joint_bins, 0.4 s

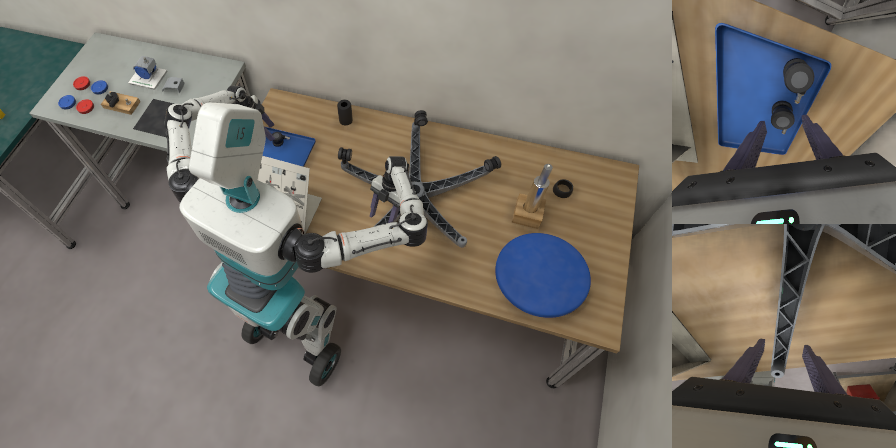R joints 82 46 -98 87 100 -89 48, 420 -257 116, -34 5 -94, -15 -99 0, 70. L joints 89 50 -119 60 -56 52 -56, 589 385 85, 21 -27 -94, 80 61 0, 66. Torso joints 364. Base. Camera -418 -763 1806, 38 33 -87, 53 -84 -9

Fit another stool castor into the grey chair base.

124 129 127 131 125 133 131 140 122 125 129 124 129 124 127 133 128 128 128 128
